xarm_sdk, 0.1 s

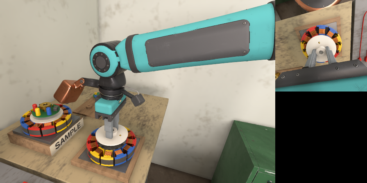R 487 66 88, 0 0 -100, -30 96 0, 31. Base. Camera 215 364 408, 49 -77 -42, -83 -56 6
arm.set_servo_cartesian([486.7, 66.2, 88.4, -179.8, -0.1, -162.8])
arm.set_gripper_position(240)
base.move(0.0, 0.0, 0.0)

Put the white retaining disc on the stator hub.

arm.set_servo_cartesian([487.7, 66.3, 79.7, -179.8, 0.0, -162.8])
arm.set_gripper_position(3)
base.move(0.1, -0.1, 0.0)
